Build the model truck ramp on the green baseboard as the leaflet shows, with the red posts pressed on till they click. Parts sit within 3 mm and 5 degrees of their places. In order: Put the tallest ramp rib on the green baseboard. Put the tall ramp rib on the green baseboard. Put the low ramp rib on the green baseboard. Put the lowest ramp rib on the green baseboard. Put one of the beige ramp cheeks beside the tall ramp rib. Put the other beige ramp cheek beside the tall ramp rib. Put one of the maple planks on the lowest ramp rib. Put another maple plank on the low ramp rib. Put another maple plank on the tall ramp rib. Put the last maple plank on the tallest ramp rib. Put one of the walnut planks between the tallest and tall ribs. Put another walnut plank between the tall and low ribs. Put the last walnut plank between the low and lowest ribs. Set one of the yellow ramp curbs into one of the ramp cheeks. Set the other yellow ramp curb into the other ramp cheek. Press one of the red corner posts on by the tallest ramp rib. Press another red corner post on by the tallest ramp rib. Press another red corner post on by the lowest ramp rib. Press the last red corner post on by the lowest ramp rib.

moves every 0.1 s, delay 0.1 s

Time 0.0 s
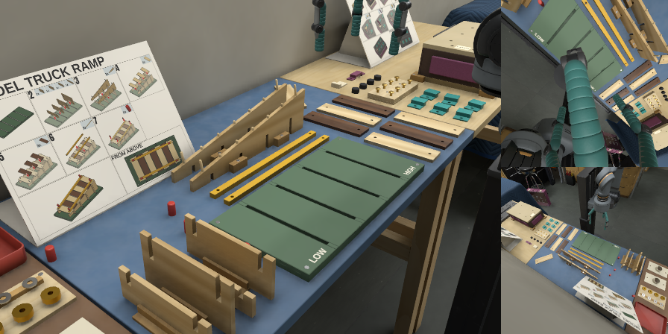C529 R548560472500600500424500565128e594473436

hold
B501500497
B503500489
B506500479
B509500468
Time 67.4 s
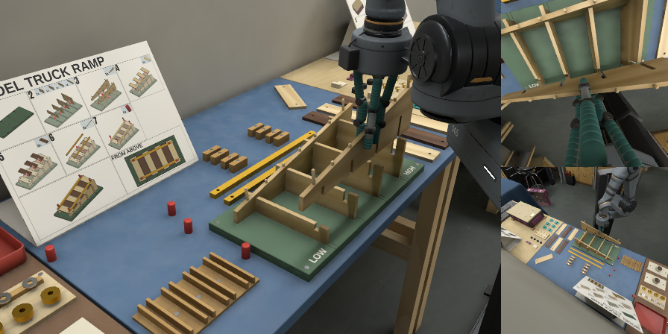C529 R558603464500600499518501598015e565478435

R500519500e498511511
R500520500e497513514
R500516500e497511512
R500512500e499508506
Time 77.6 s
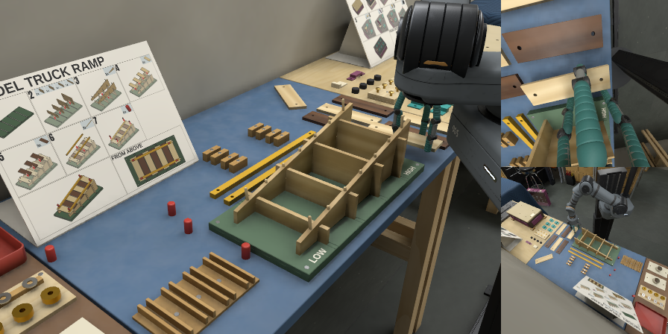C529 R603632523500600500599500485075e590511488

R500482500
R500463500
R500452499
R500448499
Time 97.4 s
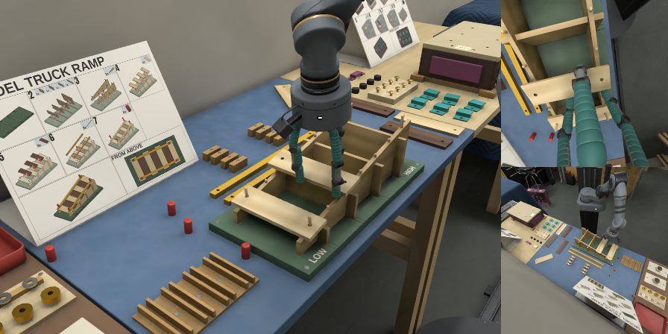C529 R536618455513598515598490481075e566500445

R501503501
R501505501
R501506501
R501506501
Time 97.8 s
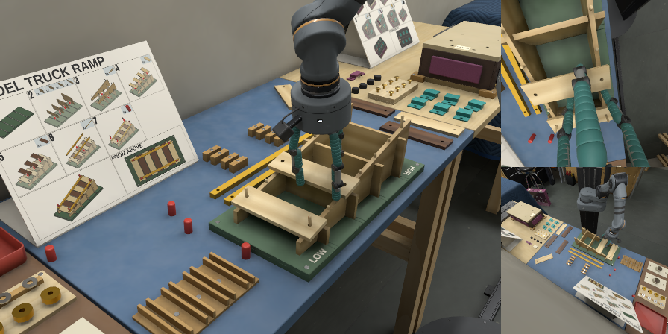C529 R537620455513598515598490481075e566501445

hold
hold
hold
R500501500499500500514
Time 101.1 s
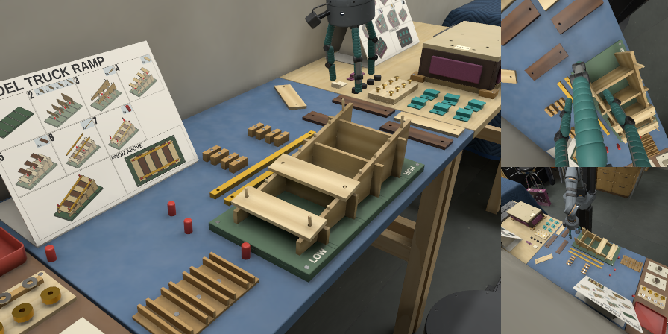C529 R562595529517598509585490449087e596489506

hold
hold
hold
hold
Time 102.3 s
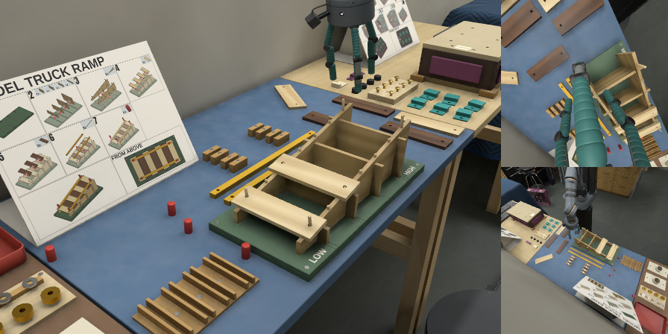C529 R563596529517598509585490449087e596489507

R540520517498494503500
R543521519498493503500
R544522519498493502500
R544522519498493502500
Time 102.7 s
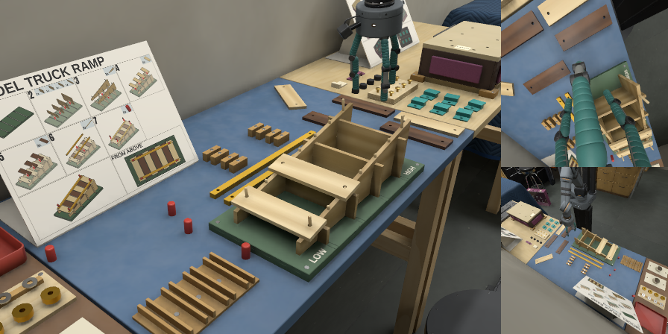C529 R581605536512599507590492458087e604485511

R544522519498493502500
R545522519498493502500e514503527
R544522519498493503500e519509527
R543522518498493502500
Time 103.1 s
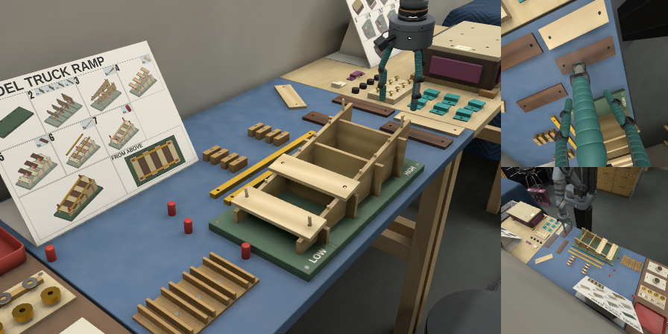C529 R600615544507600505595495468087e610486522

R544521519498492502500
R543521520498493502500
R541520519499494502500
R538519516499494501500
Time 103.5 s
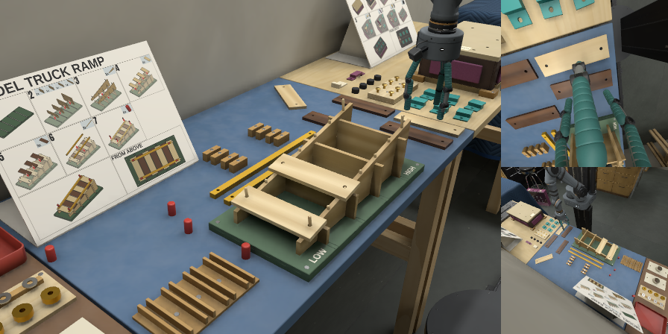C529 R620625552502600501598499479087e621491538

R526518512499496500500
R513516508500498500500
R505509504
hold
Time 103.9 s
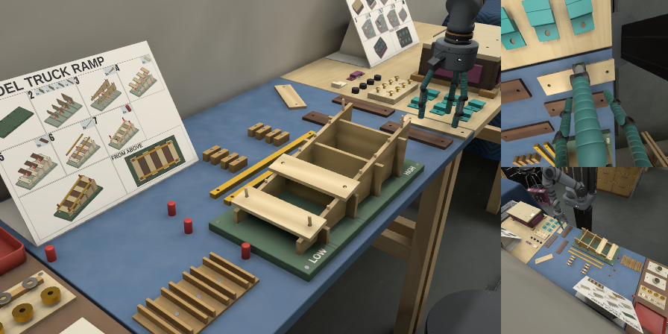C529 R630633556499600500599501484087e632500547

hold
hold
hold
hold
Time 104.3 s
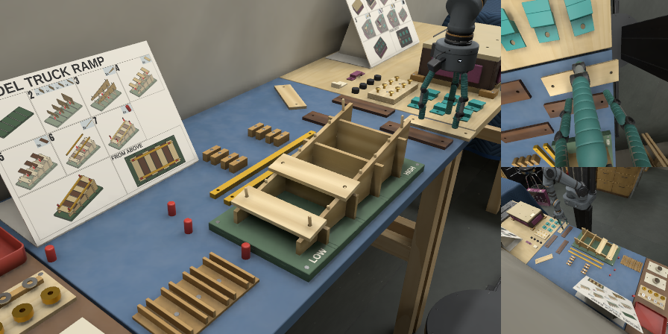C529 R630633556500600500599500484087e632500546

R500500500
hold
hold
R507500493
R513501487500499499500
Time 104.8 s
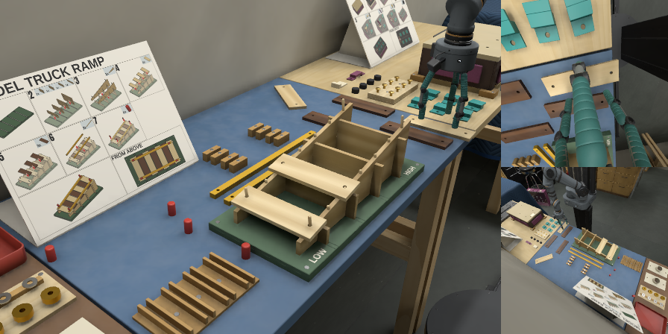C529 R630633556500600500599500484087e633500545

R513500487
R510500490
hold
R501500499
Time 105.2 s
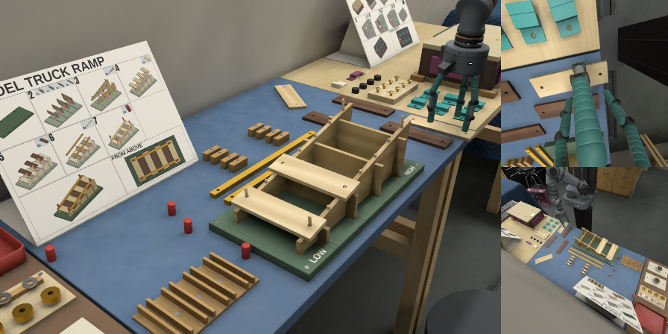C529 R635633551500600500599500485087e636500540

R500500500
hold
hold
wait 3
R500507500
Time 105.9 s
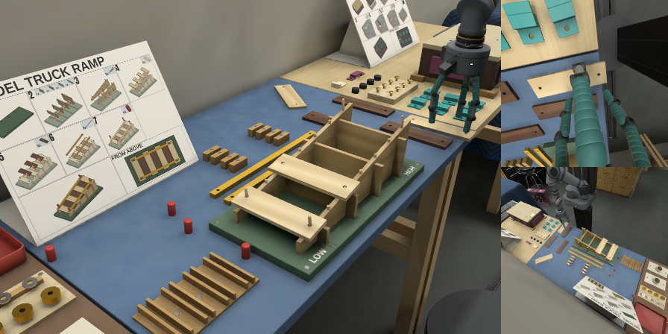C529 R635633551501600500599499485087e636500540

R500515500
R500516500
R500512500500501501500
R500506501
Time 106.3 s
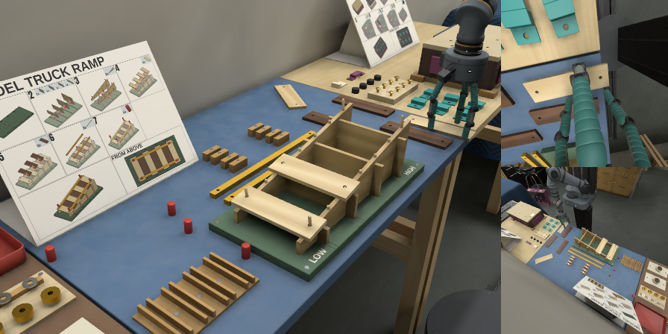C529 R635638551501600500599499485087e636505541

R500502501500500500500
hold
hold
R500500500500500500460
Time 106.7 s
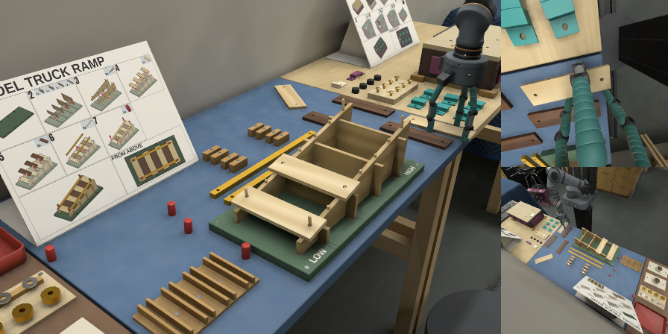C529 R635640551500600500599500484087e637507542

R500500500500500500460
R500500500500500500460
R500500500500500500460
R500500500500500500490
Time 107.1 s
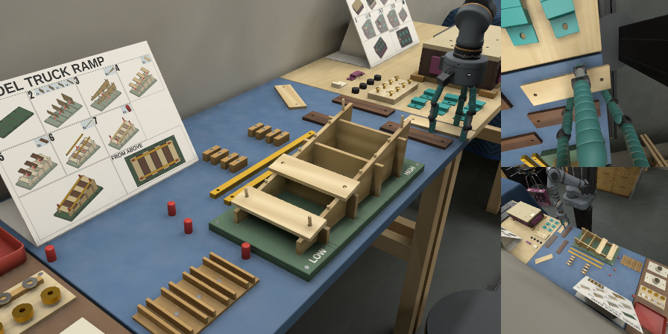C529 R635640551500600500599500484076e637507542

R500500500500500500490
R500500500500500500490
hold
R500498500
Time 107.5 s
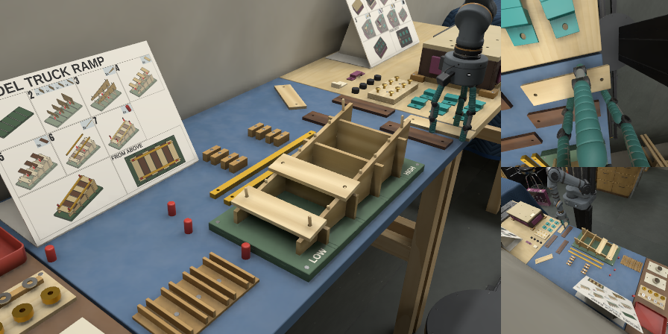C529 R635640551500600500599500484075e637507542

R500490500
R500482500
R500483499
R500488499
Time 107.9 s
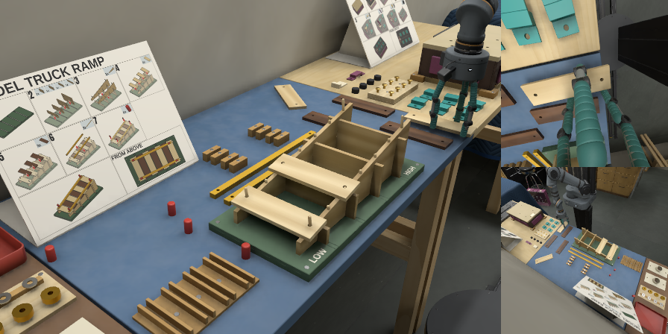C529 R635634551500600500599500484075e636501541

R500494500
hold
hold
hold
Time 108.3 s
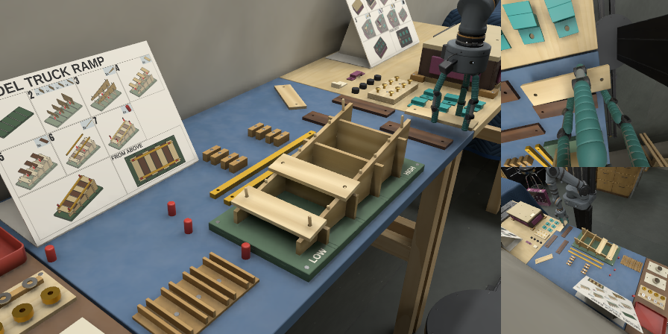C529 R635632551500600500599500485075e636499542

hold
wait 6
R500481500e499481496
R499463499e505470466
R494455494500500500500
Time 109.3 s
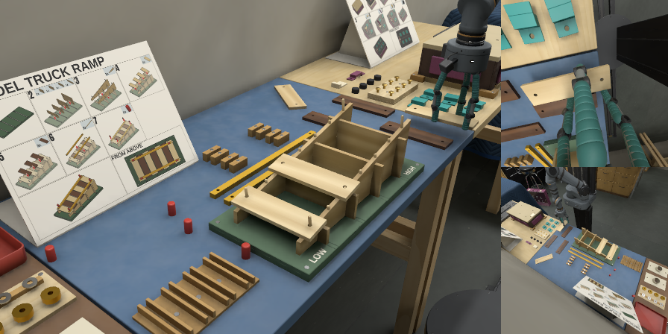C529 R635629551500600500599500484075e636496541

R483449483
R473459476501500501500
R469476471501500499500e493486455
R465484468501500498500e492493459
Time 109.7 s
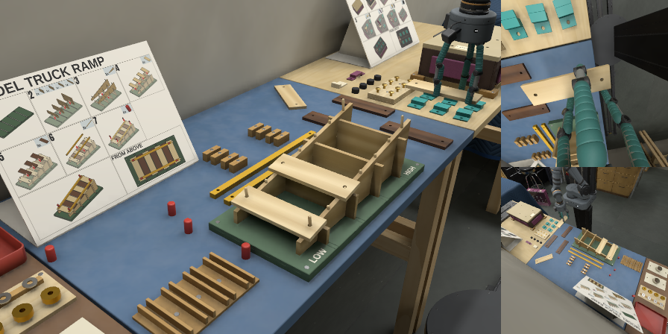C529 R628609544501600502599499484075e635482514

R464489465502500498500e489496465
R463492464502500499500e489498469
R462492464501500500500e490498472
R463492464501500499500
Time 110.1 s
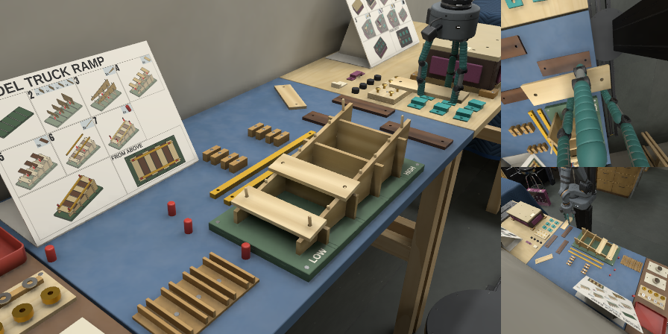C529 R611604529505600505599496483075e630480500

R463492465501500499500
R462492465501500500500
R462492465501500500500e482500483
R462492465501500499500
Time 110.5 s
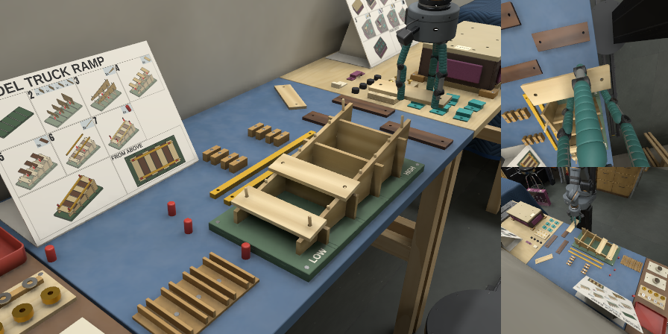C529 R595601514507599508598494483075e622481490

R462492466501501499500
R463492465501500499500
R463492465501500500500
R461492465501500500500
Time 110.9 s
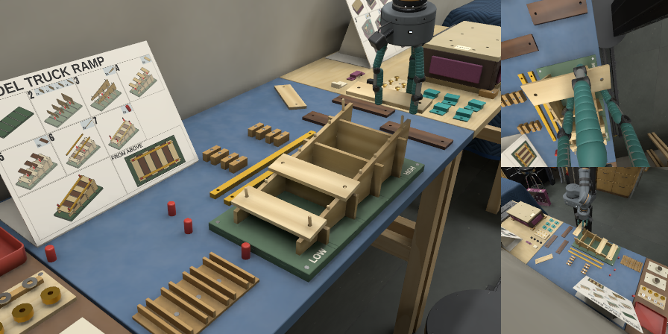C529 R578597498510599511598492482075e613484482

R461492466501500499500
R462496466501500499500
R464502468501500499500
R472513475
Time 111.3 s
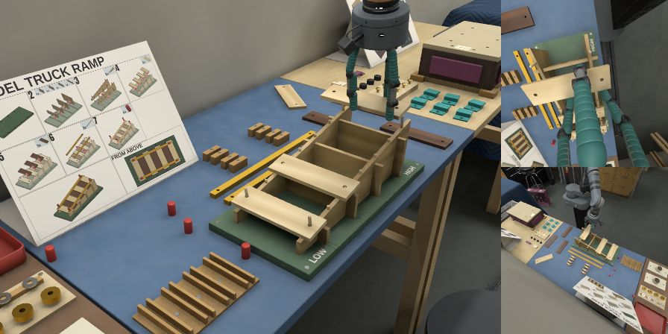C529 R561595483513598514598490481075e601492475

R481524484500500500500
R491530494
R497531500
R500526502
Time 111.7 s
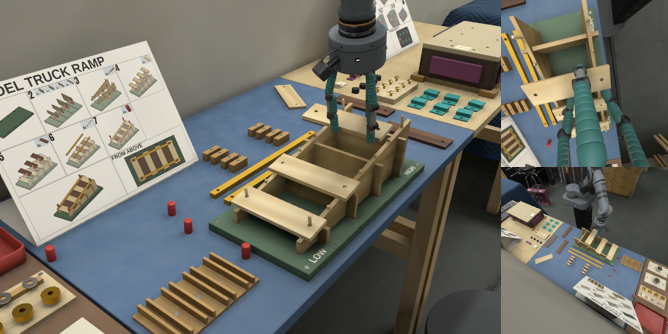C529 R555603477515598515597488481075e594499473

R501518502500500501500
R501509501
R501503501
hold
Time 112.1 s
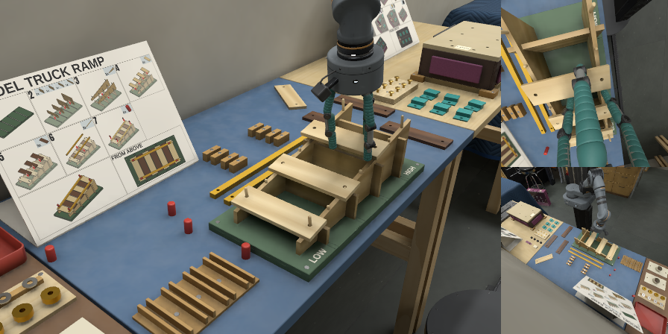C529 R555612477514598515598489481075e592503472

hold
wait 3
R500500499
R500501499
R500502499501500500500
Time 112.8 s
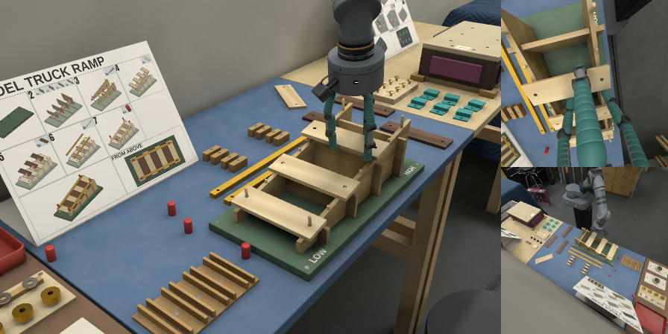C529 R555612478514598515598489481075e592503472

R500503500
R500504500
R501505501
R501506501
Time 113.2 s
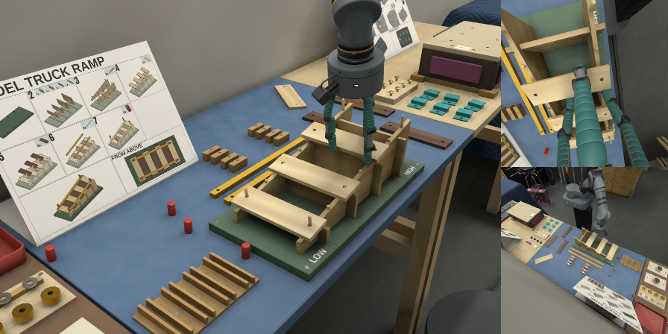C529 R555614477514598515598489481075e591504472

R501505501
hold
R500501500
hold
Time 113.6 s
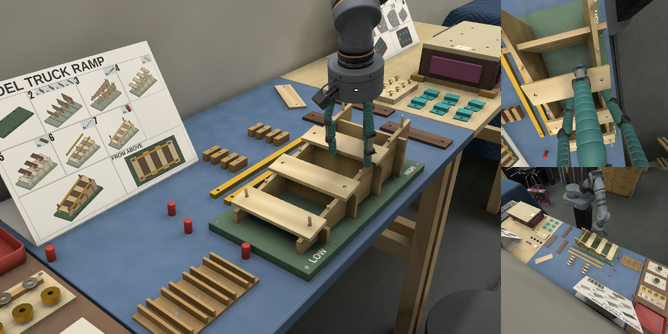C529 R555615478513598515598490481075e591504472

hold
hold
hold
R500500500500500500514
R500500500500500500512
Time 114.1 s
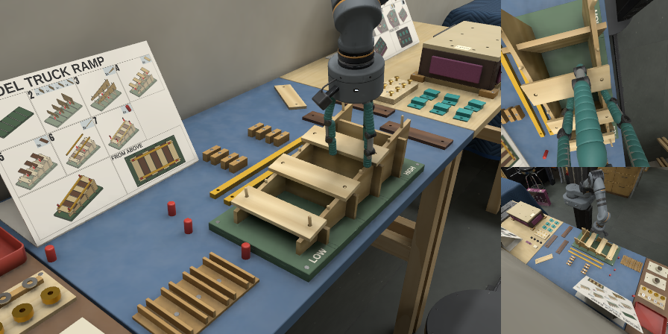C529 R555615478513598516598490481075e591504472

hold
hold
R500496500
R499488498
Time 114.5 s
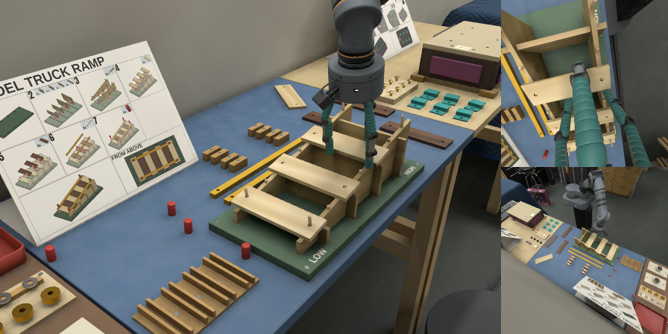C529 R555615478513598516598490481087e591504472

R498485497
R498488498
R499493499
hold
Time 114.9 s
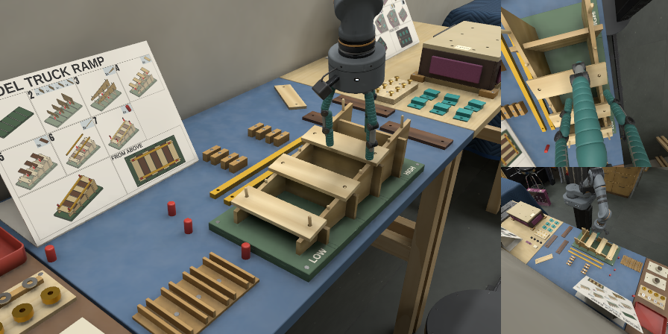C529 R555610477513598516598490481087e593502472

hold
R500500500
hold
R499490500500500500460
R499472499500500500460
R499457500500500500460
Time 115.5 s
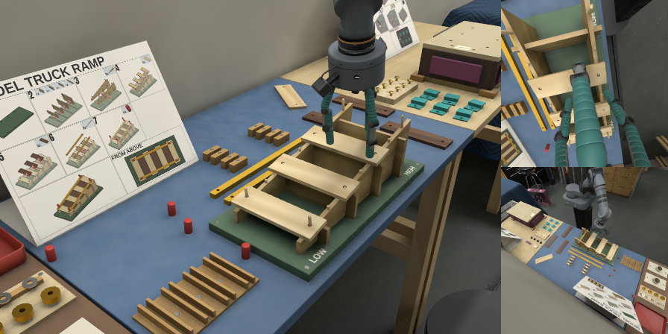C529 R554606477513598516598490481087e595499472

R498450502
R497457509500497499500
R495471518501492499500
R494486525502487500460
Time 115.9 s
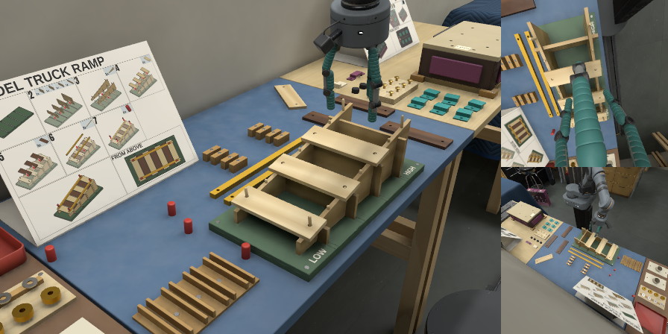C529 R553587479512598516598491485081e599491476

R493496529502484501460e504497509
R493504532502482501460
R493509535503481501460
R492510537503482501500
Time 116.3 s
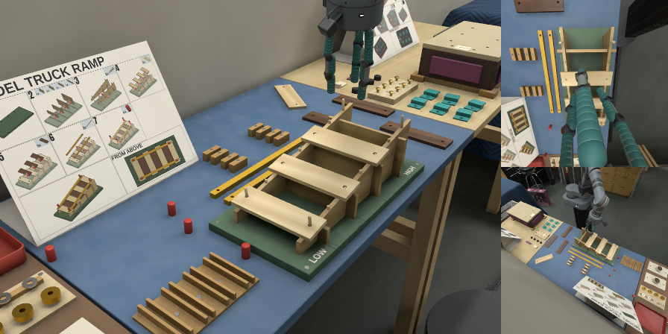C529 R551585490507598520599492506051e601490479

R492511537503482502500
R492511536503482502500
R493510535503482502500
R492510536502482502500
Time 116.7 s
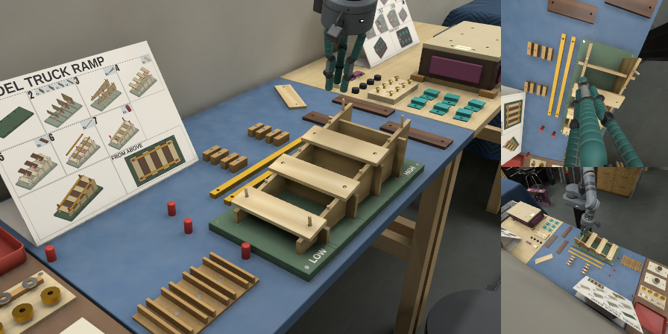C529 R547591509497597526593493536020e601489487

R492511537502482502500
R492511536503482501500
R492511536503482501500
R492511535502482502500
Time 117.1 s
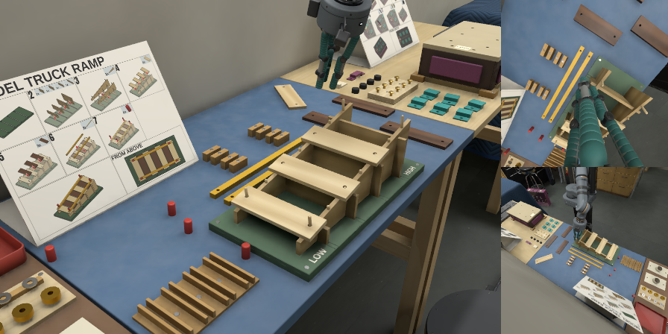C529 R544595523489596527581493558020e600489494

R492510536502482502500
R492510536502482502500
R492510536502482502500
R492511536503482502500
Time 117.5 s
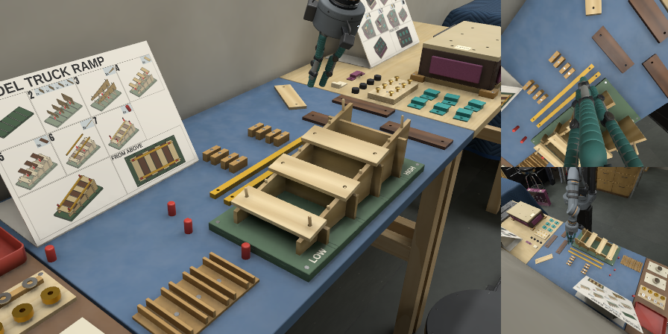C529 R541600539480595525563492578020e598489505

R492511536503482502500
R492511535502482502500
R491511535502482502500
R492510534502483502500
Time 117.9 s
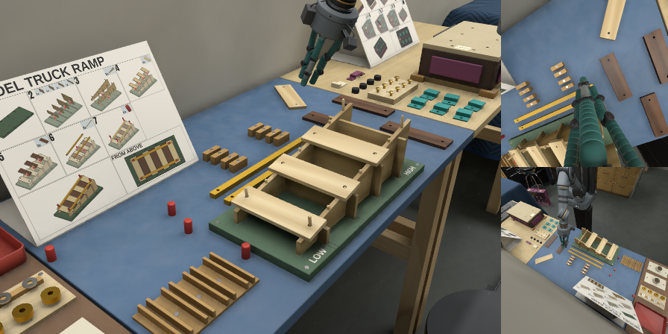C529 R537606556470593522536490593020e593491525

R494509529501485501500
R495507525501487501500
R495507523501488502500
R495507521501488502500
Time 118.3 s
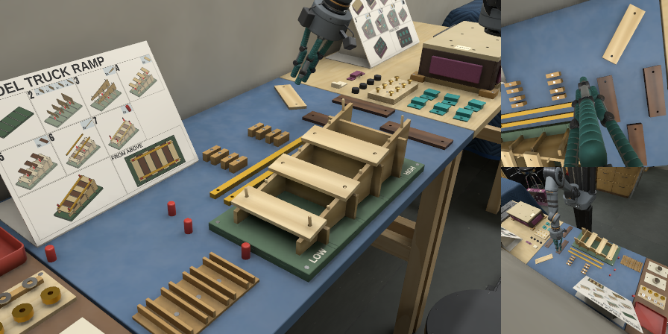C529 R535609568465592518517487598020e592492539

R496507521500488501500e508510538
R495507522500487501500
R492508527501484502500
R491509532501482502500
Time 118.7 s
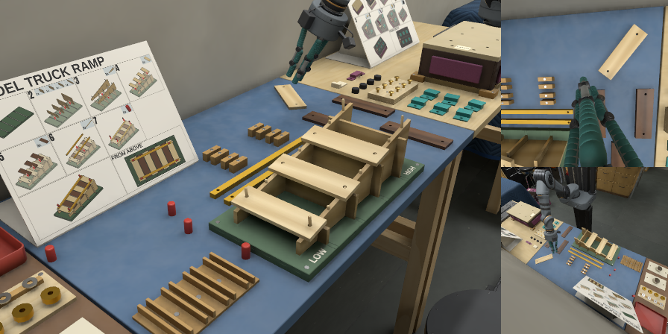C529 R533613580461591513496485599020e596499560

R492509534501481502500
R491509533501481502500
R490509533501481503500
R490510534501481503500
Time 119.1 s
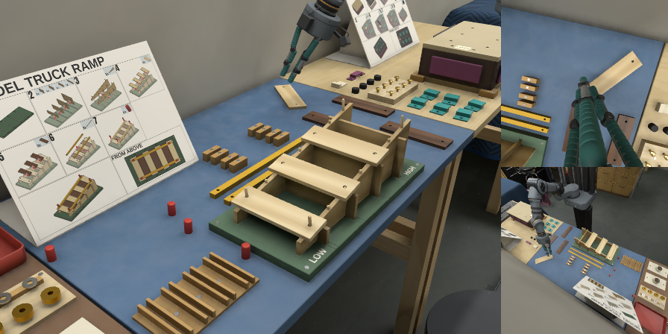C529 R531617594458590505473482595020e601509571

R491511535501481502500
R491512533502482502500
R489514527502485503500
R489517519502488502500
